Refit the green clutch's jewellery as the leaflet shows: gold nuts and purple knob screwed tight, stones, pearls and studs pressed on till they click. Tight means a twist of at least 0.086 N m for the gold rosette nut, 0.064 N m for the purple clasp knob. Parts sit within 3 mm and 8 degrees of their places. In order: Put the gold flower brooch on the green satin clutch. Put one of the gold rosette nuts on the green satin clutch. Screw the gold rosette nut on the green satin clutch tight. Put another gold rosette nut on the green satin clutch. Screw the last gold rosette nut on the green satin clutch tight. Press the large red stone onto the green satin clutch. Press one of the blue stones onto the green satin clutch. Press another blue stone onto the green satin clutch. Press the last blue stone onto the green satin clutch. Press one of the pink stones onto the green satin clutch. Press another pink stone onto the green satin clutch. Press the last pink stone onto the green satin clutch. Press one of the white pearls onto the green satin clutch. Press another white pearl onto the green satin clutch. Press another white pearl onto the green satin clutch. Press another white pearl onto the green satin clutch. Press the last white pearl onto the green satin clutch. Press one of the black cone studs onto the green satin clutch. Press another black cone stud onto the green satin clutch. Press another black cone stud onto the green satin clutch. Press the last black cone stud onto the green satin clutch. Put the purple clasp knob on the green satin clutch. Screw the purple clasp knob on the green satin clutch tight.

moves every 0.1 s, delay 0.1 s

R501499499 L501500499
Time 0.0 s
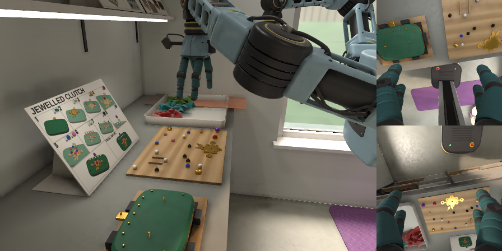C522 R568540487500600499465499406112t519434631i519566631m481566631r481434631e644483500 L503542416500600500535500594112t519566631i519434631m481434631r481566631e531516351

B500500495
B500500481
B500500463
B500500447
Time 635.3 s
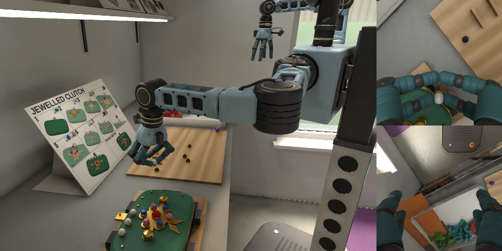C522 R588540577500600499438499422112t519434631i519566631m481566631r481434631e664484566 L471598415491599512578500563000t519506608i519493608m481487608r481513609e543541374

L491500451499506500500
L492502451499506500500e505503498
L492503452499505500500
L493507456499504501500
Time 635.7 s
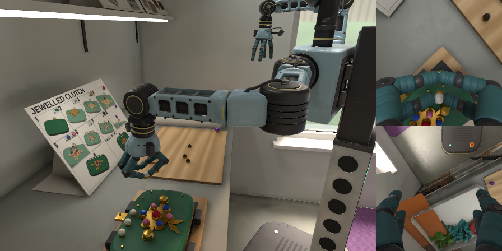C522 R588540577500600499438499422112t519434631i519566631m481566631r481434631e664484566 L468599399492599512582500557000t519506608i519493608m481487608r481513609e545541372

L493511462499504501500
L496516473
L498518483
L500517492
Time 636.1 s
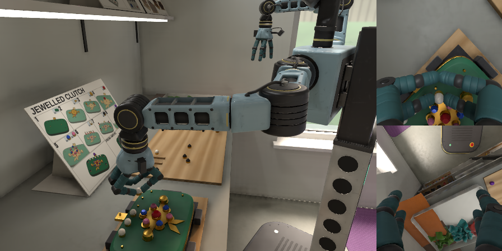C522 R588540577500600499438499422112t519434631i519566631m481566631r481434631e664484566 L465603388492599512584500554000t519506608i519493608m481487608r481513609e545541372

L501515497
hold
hold
hold
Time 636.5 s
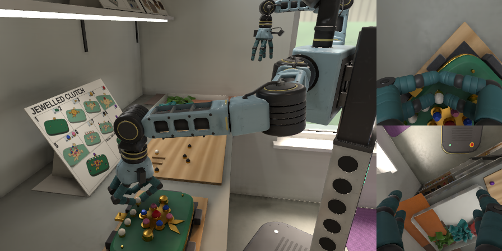C522 R588540577500600499438499422112t519434631i519566631m481566631r481434631e664484566 L465608386492599512584501554000t519506608i519493608m481487608r481513609e545541373

hold
L501499500
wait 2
L501500500
L501501500
L501503500
L501504500
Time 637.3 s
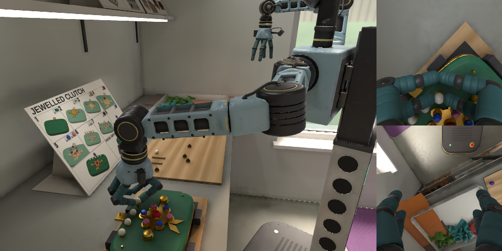C522 R588540577500600499438499422112t519434631i519566631m481566631r481434631e664484565 L465608386492599512584501554000t519506608i519493608m481487608r481513609e545541373

L501504500
hold
hold
hold
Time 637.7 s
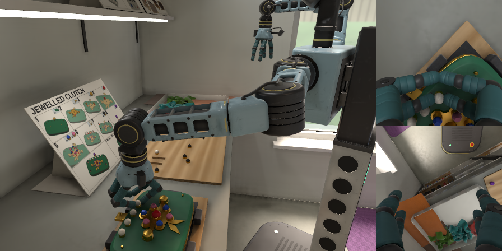C522 R588540577500600499438499422112t519434631i519566631m481566631r481434631e664484565 L465610386492599512584501554000t519506608i519493608m481487608r481513609e544541373

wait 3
L501499501
hold
hold
L502500500t500497498i500505497m500506497r500494497
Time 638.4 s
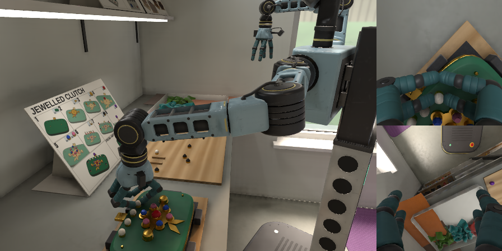C522 R588540577500600499438499422112t519434631i519566631m481566631r481434631e664484565 L465610386492599512584501554000t519506608i519493608m481487608r481513609e544541373

L502502500t500496497i500506496m500508495r500492495
L502503500
L502504500i500506496
L502504500
